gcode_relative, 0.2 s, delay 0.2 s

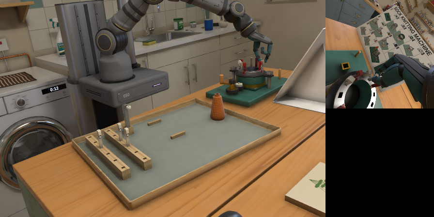R 493 400 990, 2 0 -100, 87 50 1, 2, tips 13 28 104, 14 48 106, 5 37 54. Base. Camera 1102 -629 1264, -72 59 -36, 66 75 -9

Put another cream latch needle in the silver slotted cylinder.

G91 G1 X0.6 Y-0.2 Z0.0 A0.0 B0.0 C0.0 S8.2
M100 (thumb) -0.2 -2.1 0.1
M100 (index) -1.1 1.8 0.0
